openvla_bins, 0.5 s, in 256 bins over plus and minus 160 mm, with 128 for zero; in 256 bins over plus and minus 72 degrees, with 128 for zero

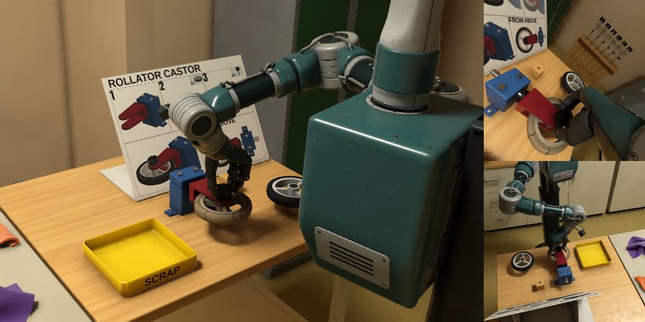R -38 59 1262, -5 90 44, 70 -28 65, 31, tips 15 24 124, 23 71 125, 6 70 125, -10 41 66, -21 39 59. Base. Camera 1538, 5 -90 -44

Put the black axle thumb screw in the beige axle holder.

128 128 128 132 53 92 25 131 152 115 126 113 122 127 115 122 128 128 125 129 129 125 128 128 128
